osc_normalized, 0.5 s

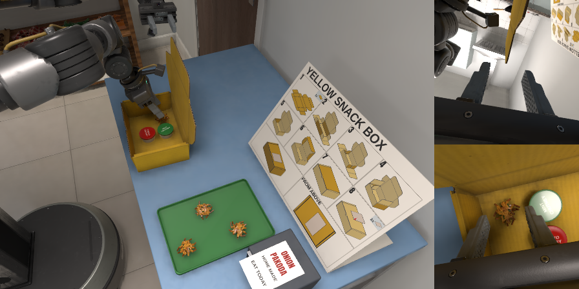R 581 61 864, 38 0 -93, 0 -100 0, 50. L 651 175 1061, 1 -100 0, 100 1 -9, 45. Base. Camera 543 -664 1528, 20 61 -77, 95 -31 0

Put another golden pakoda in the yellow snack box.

[-0.026, -0.526, 0.198, 0.005, 0.008, 0.001, 0.08, 0.000, 0.000, 0.000, 0.000, 0.000, 0.000, 0.18, 0.000, 0.000, 0.000]
